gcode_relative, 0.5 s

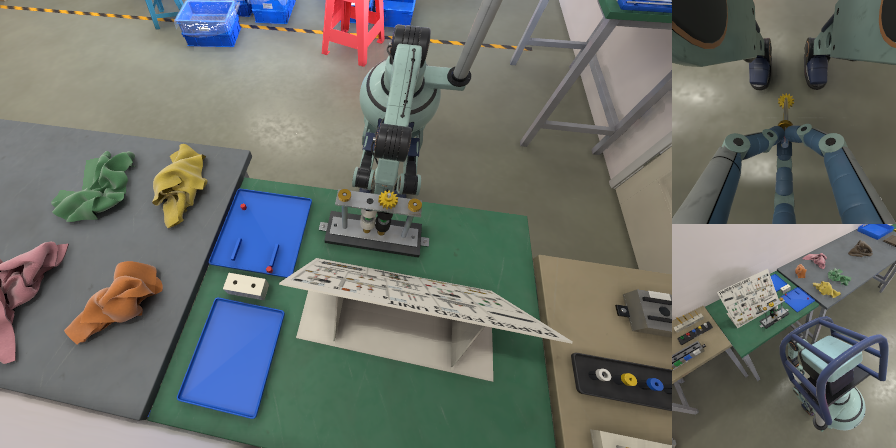R 249 -16 238, -60 0 -80, 40 87 -30, 2, tips 0 -8 146, 8 5 146, -8 5 146. Base. Camera 1027 -42 1484, -47 -11 -88, -18 98 -3

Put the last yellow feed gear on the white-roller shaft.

G91 G1 X13.5 Y0.1 Z0.4 A0.0 B-0.7 C0.0 S7.9
